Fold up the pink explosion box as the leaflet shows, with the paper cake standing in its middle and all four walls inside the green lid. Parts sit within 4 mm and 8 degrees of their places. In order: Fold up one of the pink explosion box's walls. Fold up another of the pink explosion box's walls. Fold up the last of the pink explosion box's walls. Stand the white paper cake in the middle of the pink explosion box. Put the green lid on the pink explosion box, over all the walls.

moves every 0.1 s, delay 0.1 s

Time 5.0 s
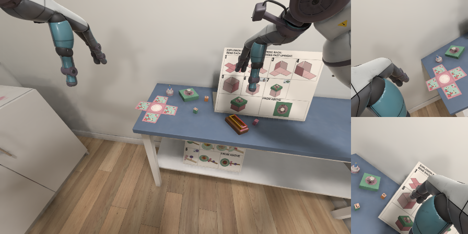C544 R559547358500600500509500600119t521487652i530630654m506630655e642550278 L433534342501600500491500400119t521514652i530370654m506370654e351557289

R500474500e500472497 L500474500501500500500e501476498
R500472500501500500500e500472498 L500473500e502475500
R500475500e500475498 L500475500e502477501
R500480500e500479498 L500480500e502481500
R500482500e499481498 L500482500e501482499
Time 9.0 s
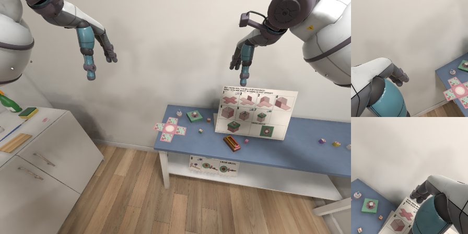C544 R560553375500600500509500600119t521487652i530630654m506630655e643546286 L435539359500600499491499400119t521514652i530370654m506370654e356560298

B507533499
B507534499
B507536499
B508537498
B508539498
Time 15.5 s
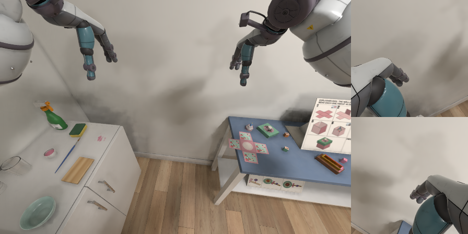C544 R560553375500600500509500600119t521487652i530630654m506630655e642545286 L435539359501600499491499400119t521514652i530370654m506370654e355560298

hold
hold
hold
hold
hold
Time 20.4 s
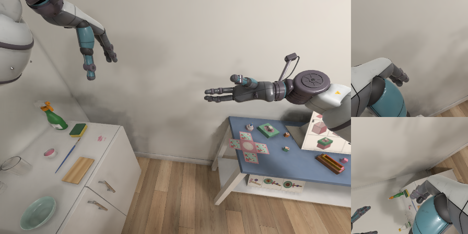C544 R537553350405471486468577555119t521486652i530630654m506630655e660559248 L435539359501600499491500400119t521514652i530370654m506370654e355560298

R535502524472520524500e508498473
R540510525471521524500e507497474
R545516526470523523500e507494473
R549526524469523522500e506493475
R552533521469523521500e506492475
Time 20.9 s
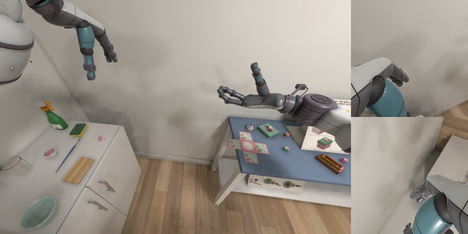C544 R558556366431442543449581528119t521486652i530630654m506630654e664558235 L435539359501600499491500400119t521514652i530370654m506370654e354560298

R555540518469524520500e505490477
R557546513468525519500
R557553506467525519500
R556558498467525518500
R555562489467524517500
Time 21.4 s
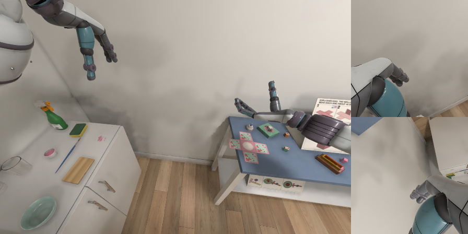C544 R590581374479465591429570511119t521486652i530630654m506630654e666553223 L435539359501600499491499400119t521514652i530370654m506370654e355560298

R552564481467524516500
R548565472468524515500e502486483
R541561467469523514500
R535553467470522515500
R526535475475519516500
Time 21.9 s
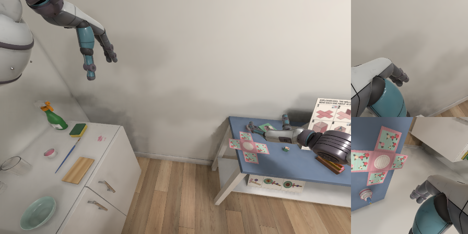C544 R617616362522520595416553509119t522486652i530630654m506630654e668546214 L435539359501600499491499400119t521514652i530370654m506370654e355560298

R516524482479516516500
R511520484481515515500
R508518482481514514500
R504515480482513514500
R501513480482512515500
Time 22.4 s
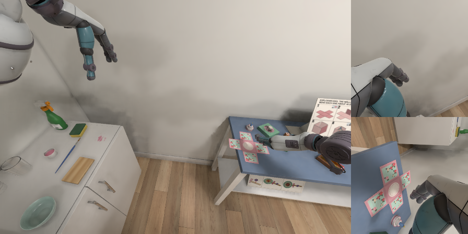C544 R625629350535560572407533518119t521486652i530630654m506630654e668543212 L435539359501600499491499400119t521514652i530370654m506370654e355560298

R498511480483511515500
R496509480484510514500
R494507480484509513500
R493505481485508513500
R492502482486508513500
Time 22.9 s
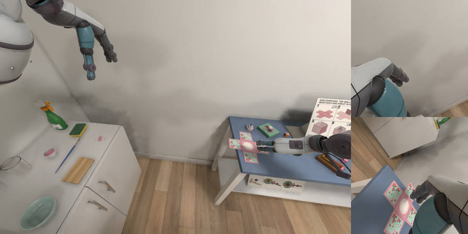C544 R622635338528585545405516528119t522486652i530630654m506630654e668542212 L435539359501600499491499400119t521514652i530370654m506370654e355560298

R491500483487507512500
R490499484488506511500
R490498485489505511500
R490496487490504511500
R491495488491504510500
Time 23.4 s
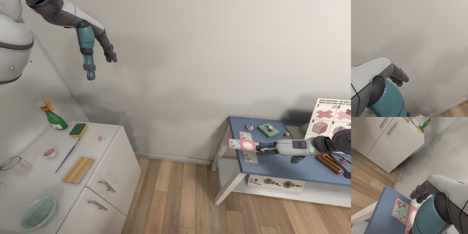C544 R617635328512597522407503537119t522486652i530630654m506630654e668541211 L435539359501600499491499400119t521514652i530370654m506370654e355560298

R491495490491504509500
R492495491492503508500
R492495492493502507500
R494496494495502506500
R495496495496502505500
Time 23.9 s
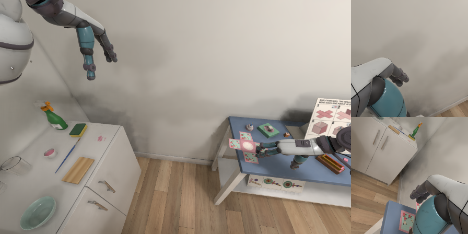C544 R611632323499600509410495542119t522486652i530630654m506630654e668540210 L435539359501600499491499400119t521514652i530370654m506370654e355560298

R496497496496501504500
R496497497497501503500
R497499498498500502500
R499499499499500501500
hold
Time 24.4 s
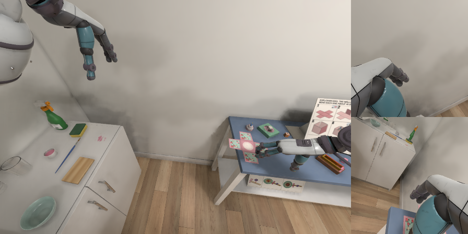C544 R609631321493600504411492544119t521486652i530630654m506630654e668540210 L435539359501600499491499400119t521514652i530370654m506370654e355560298

hold
hold
R507504517500497500500t500503501i500497501m500497500
R514508535500493500500t500506501i500494501m500493500
R517510545500491500500t500509501i500491501m500490500
R518510547500491500500t500510500i500490500m500489500
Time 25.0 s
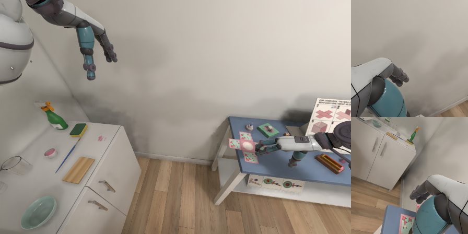C544 R612632328493600503409492540117t522489653i530626655m506627654e668547217 L435539359501600500491500400119t521514652i530370654m506370654e355560299

R517509546500491500500t500510500i500490500m500490500
R517508544500491499500t500504500i500498500m500499500
R516508543500491498500t500509501i500495500m500496500e484528547
R515508540500492499500t500503500i500499500m500498500e484521545
R509505526500495499500t500503500i500497500m500495500
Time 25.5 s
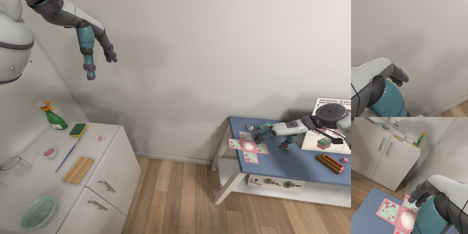C544 R621637350491600502403491524094t522502653i530615655m506617654e661566239 L435539359500600500491500400119t521514652i530370654m506370654e355560299

R504503510t500504500i500497500m500498500
R501499501t500515500i500490500m500495500
Rt499500500i500499500m500498500
Rm500499500
hold
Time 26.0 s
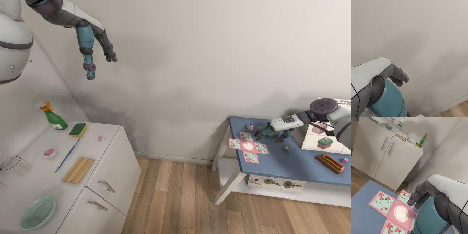C544 R623638357492600501402492520075t522513654i530607655m506610654e658569246 L435538359500600499491500400119t521514652i530370654m506370654e355560299

hold
R500501501
Rt501499500
hold
hold
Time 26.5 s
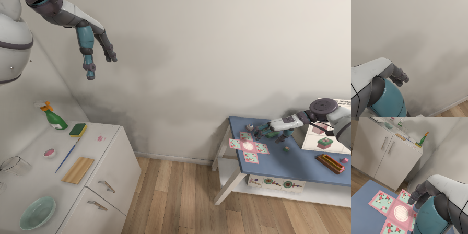C544 R623638357492600501402492520085t521506654i530611655m506610654e658569246 L435539359501600499491499400119t521514652i530370654m506370654e355560298

hold
Rt502517500
Rt503527500
Rt503525500
hold
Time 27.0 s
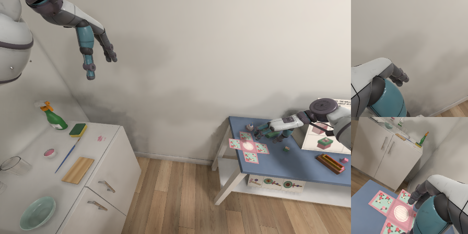C544 R623638357492600502402492520066t524524654i530611655m506610654e658569246 L435539359501600499491499400119t521514652i530370654m506370654e355560298

hold
hold
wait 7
R500499500
hold
hold
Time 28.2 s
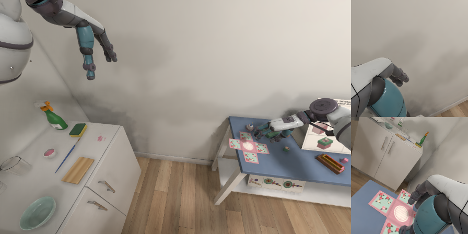C544 R623638357492600502402492520057t525533654i530611655m506610654e658569246 L435539359501600499491499400119t521514652i530370654m506370654e355560298

hold
R509515499
R517529499
R516538499
R510535500
R504527500
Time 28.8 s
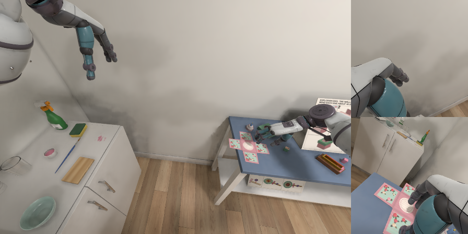C544 R628648357492600501402491520057t525533654i530611655m506610654e657572247 L435539359501600499491500400119t521514652i530370654m506370654e355560298

R500516500
R500509500
R499509500
R497507501
R493507501t500500499
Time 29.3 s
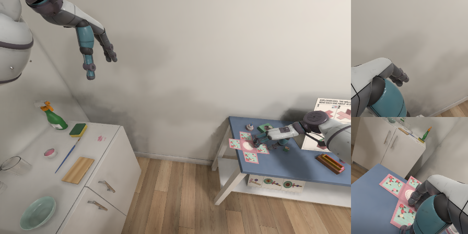C544 R629656357492600502402492520057t525534654i530611655m506610654e655576249 L435539359501600500491500400119t521514652i530370654m506370654e355560299

R491507502
R490507502
R490507502500500499500e499499501
R491507501500500498500
R492507501500500498500
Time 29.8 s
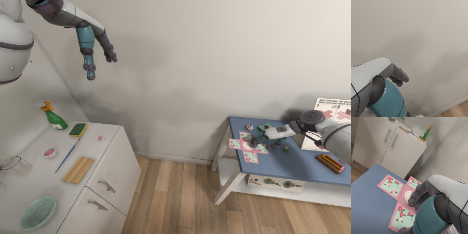C544 R626656358495600501402495520061t525529653i530611655m506610654e655576249 L435539359501600499491499400119t521514652i530370654m506370654e355560299

R494506501499500498500
R494505501499500497500t500505500
R495504501499500496500
R495503500499500495500t500504500
R495502501499500494500t500503499
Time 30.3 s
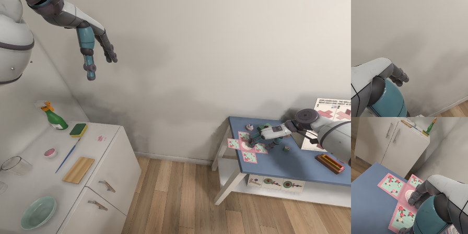C544 R624657358501600500402501520061t525529654i530611655m506610654e655575250 L435539359501600499491500400119t521514652i530370654m506370654e355560299

R494502501498500492500t500502499
R494502501498500491500m500501500
hold
R498504500t500502500
hold
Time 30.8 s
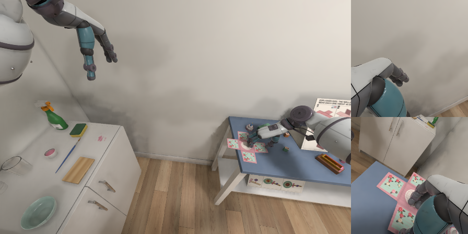C544 R623655358511599498403511520062t524527653i530609655m506611654e655574252 L435539360501600499491500400119t521514652i530370654m506370654e355560299

hold
Rt501510500
Rt501511500
hold
hold
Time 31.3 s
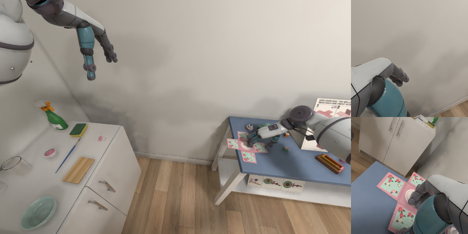C544 R623655358511599498403511520061t524530655i530611655m506611654e655574252 L435539359501600500491500400119t521514652i530370654m506370654e355560299

Rt501507499i500498500
hold
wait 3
R496502500498500492500
R494500501497500486500
R492499501496500483500
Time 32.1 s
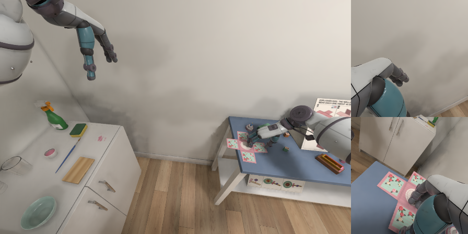C544 R622655359514599497403514520060t524531655i530612654m506611654e655573252 L435539359500600500491500400119t521514652i530370654m506370654e354560299

R492500501496500483500
R492500501496500483500
R493501501497500484500
R496502500498500489500
hold
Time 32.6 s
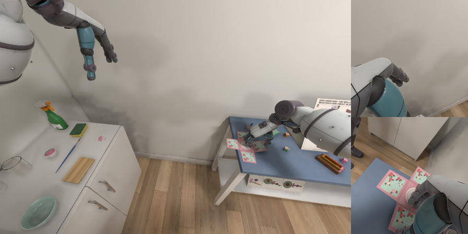C544 R620652359540591491411541519059t524531655i530610654m506611654e653571259 L435539360500600499491499400119t521514652i530370654m506370654e355560299

hold
hold
Rt502522496
Rt502524495
hold
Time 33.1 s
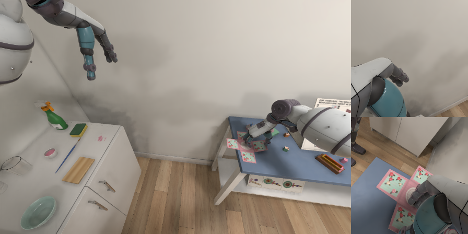C544 R620651359543590491412544519058t524532655i530610654m506611654e653571259 L435539359501600500491500400119t521514652i530370654m506370654e355560299

hold
Rt501504499
hold
hold
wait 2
R497502501498500490500e496497511
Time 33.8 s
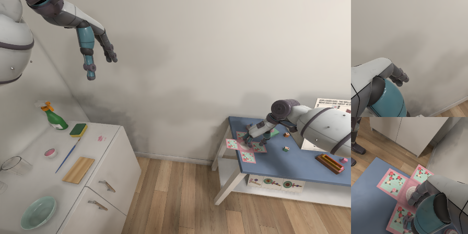C544 R619652359543590491412544519034t527555650i530607655m506611654e653571259 L435539359501600500491500400119t521514652i530370654m506370654e355560299

R493501501496500482500
R490500502495500478500
R491500502496500479500
R495501501497500486500
hold
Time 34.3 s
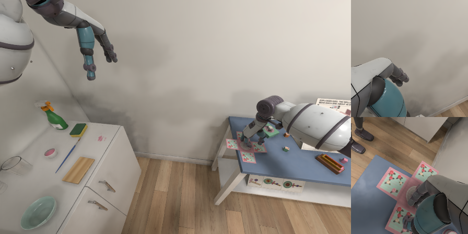C544 R617650360564576487426565516033t527555650i530606655m506609654e649571268 L435539359501600499491499400119t521514652i530370654m506370654e355560298

hold
Rm500502500
Ri500502500
R501501500i500501500m500501500
R501497499i500501500m500501500
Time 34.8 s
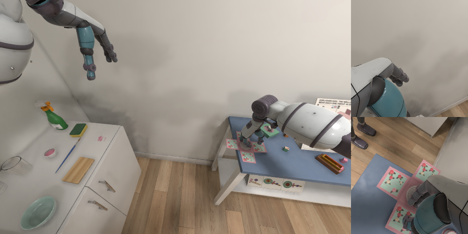C544 R616649360567573486429569515033t527555650i530607655m506610654e647571270 L435539359501600500491500400119t521514652i530370654m506370654e355560299

R501491499t500499500
R502486499501500502500t499492501i500502500m500502500
R508485498503499515500t497481502i500506500m500505500
R516486496505499530500t496473503i500509500m500509501
R521488495507499537500t497470502i500511500m500510501
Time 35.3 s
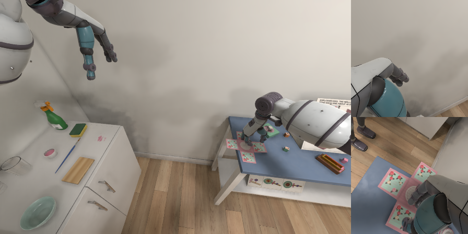C544 R617644359562578487424563515044t525547651i530610655m506613654e650569266 L435539359501600499491499400119t521514652i530370654m506370654e355560298

R522490495508499539500t498472501i500511500m500511500e518494461
R522491496507499539500t499477500i500505501m500509500
R520492498507499536500i500504500m500505500
R512497499505500523500i500500499m500501500
R506499500i500499500m500498500
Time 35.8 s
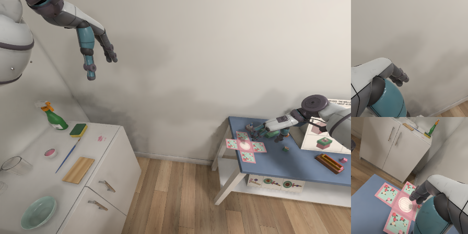C544 R624640358500600499402500517098t522508653i530624655m506628655e658568249 L435539360501600500491500400119t521514652i530370654m506370654e354560298

hold
R499500500500500500500i500504498m500497500
Rt501506500
Rt503524501
Rt503525501
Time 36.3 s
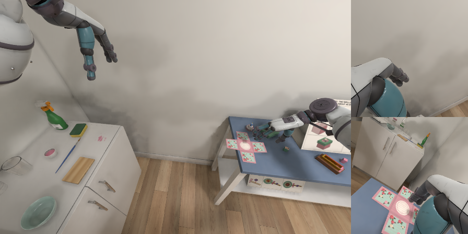C544 R625639358492600502402492518095t522507653i530619657m506624655e658569248 L435539360501600499491500400119t521514652i530370654m506370654e355560298

Rt502520500i500506498
Rt501509499
hold
hold
hold
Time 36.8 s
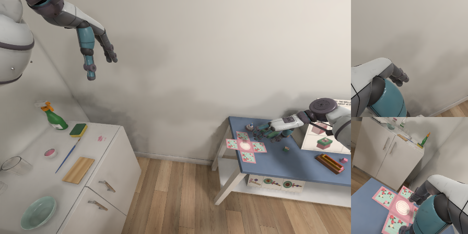C544 R625639358492600502402492518068t525533653i530620656m506624655e658569248 L435539360501600499491499400119t521514652i530370654m506370654e355560298

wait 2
R500514500
R500528501500499500500
R500537501
R500534501e495511505
R500525500
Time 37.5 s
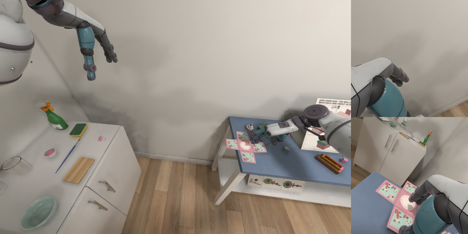C544 R625650358492600501402492517068t525533653i529620656m506624655e656573249 L435539359500600499491500400119t521514652i530370654m506370654e354560298

R500515500
R500509500
R499509499
R496506500t500501500
R493506501t500502499
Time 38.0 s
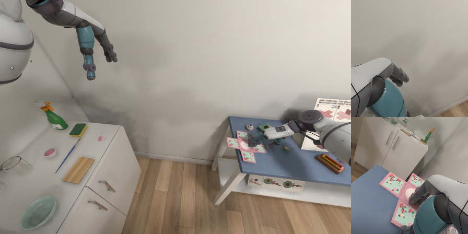C544 R625656358492600502402492517068t525533653i529620656m506624655e655576251 L435539359501600500491500400119t521514652i530370654m506370654e355560299

R491506501
R490506501
R491506501500500499500
R492506501500500498500t500503500
R493506501499500497500
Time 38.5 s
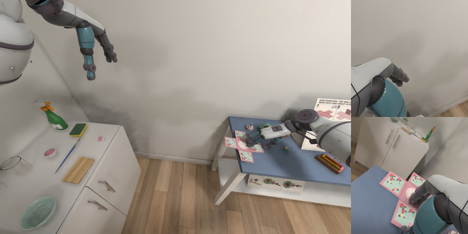C544 R622657359495600501402495517069t525532653i529620656m506624655e654576251 L435539359501600499491499400119t521514652i530370654m506370654e355560299

R495506501499500497500
R495505501499500497500
R495503501500500496500
R496502500499500495500
R496501500499500493500m499503501
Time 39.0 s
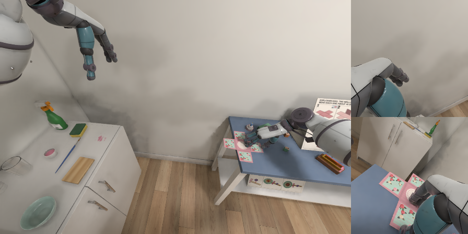C544 R620656359502600500401502517066t525534653i529620656m506622654e654575252 L435539359501600499491499400119t521514652i530370654m506370654e355560299

R495501500498500492500m499504500
R495501500498500491500
Ri501505498m500505500
R498504500
R499505500499500498500m500506500
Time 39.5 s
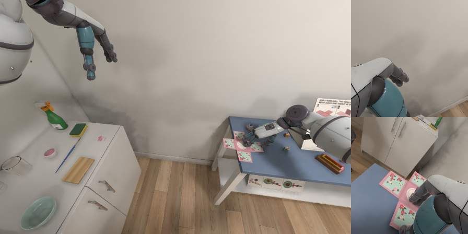C544 R619655359511599499402511517066t525534653i530620656m506622654e655574253 L435539359501600499491500400119t521514652i530370654m506370654e355560299

hold
hold
R500501500499500499500i500501500m500504500
R500497500t500501500m500501500
R501496501499500500500t500499500m500499500
R501496500500500501500t500497500i500502499
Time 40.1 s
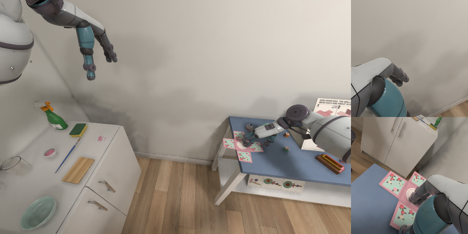C544 R618655359511599498402512517067t525535653i530620656m506624654e655573253 L435539359501600499491499400119t521514652i530370654m506370654e355560298

R501499499500500503500t498487500i500506498m500501500
R502501499501500503500t497483501i500507498m500501501
R501504500501500503500t497482500i500509497m500500501e500499500
R501506500500500502500t498484500m500498500
R500506501500500502500t499487500i500503499m500497500
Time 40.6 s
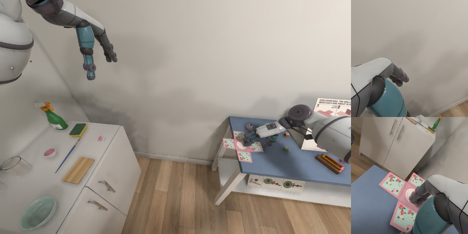C544 R619655359507600499402507517085t523519654i530625655m506624655e655574252 L435539359501600499491500400119t521514652i530370654m506370654e355560298

R501507499m500497500
R503504499i500503499m500497500
R507503499500500500500i500501500
R511503498m499495501
R514502497i500500499
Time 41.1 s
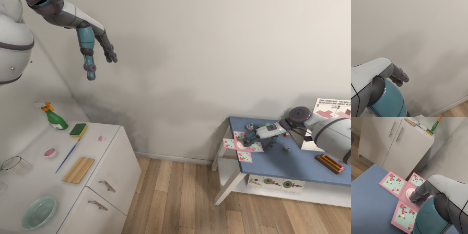C544 R620656359504600500402505517097t522506654i530624655m506622654e655574253 L435539360501600500491500400119t521514652i530370654m506370654e355560299

R516502497m500495501
R516503497500500500500i500498500
R513504498500500501500i500498500m500495500
R509504498500500501500i500497500m500496500
R505504499i500497500
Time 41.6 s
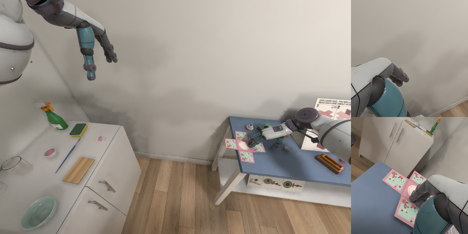C544 R626657358503600500401502517094t522506654i530623655m506618655e655574251 L435539360501600499491500400119t521514652i530370654m506370654e355560298

R503505499499501500500i500497500
hold
Ri500498500
R501504500i500498500
hold
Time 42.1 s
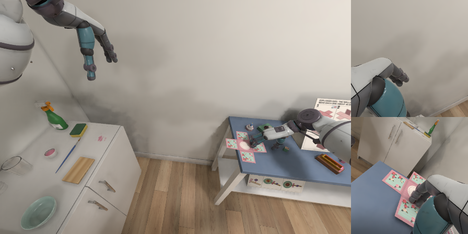C544 R627657358500600500402500518092t522506654i530618655m506618654e655575251 L435539360501600499491500400119t521514652i530370654m506370654e355560298

Rm500498501
R501503500
R500499501
R497496501
R493496502500500498500i500499500
R490497502i500498500m500501500
R491501502i500497500m500501500
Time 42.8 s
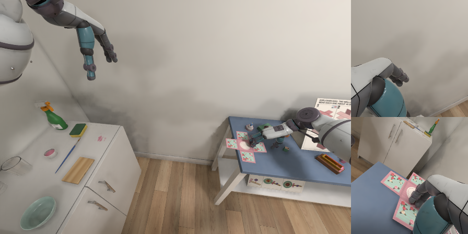C544 R625656358502600500402502518090t522506654i530616655m506617655e655574251 L435539359500600499491499400119t521514652i530370654m506370654e354560298

R494504501i500497500m500500499
R497506500500500501500i500497500m500499500
R499506500i500497500m500498500
hold
Ri500498500
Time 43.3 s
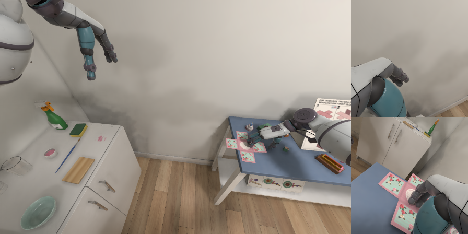C544 R623657359501600500402501518088t522506654i530612655m506615654e655575252 L435539360501600500491500400119t521514652i530370654m506370654e355560299

Ri500498500m500499501
Ri501498500
Rt501511500
Rt502518501
Rt501518501i500499500
Rt501518500
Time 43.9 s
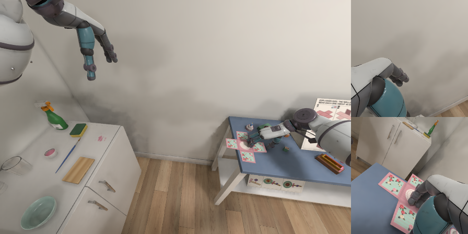C544 R623657359500600501402500518075t523518654i530611655m506615654e655576252 L435539360501600499491500400119t521514652i530370654m506370654e355560299

Rt501518499
Rt500518498m500499500
Rt499518498
Rt498518497
Rt498518497
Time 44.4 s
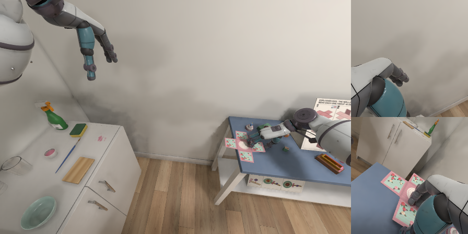C544 R623657359501600500402501518060t523533654i530610655m506617654e655575252 L435539360501600499491500400119t521514652i530370654m506370654e355560299

Rt499518496
Rt500518496i500499500
Rt501517495i500497500m500498501
hold
hold
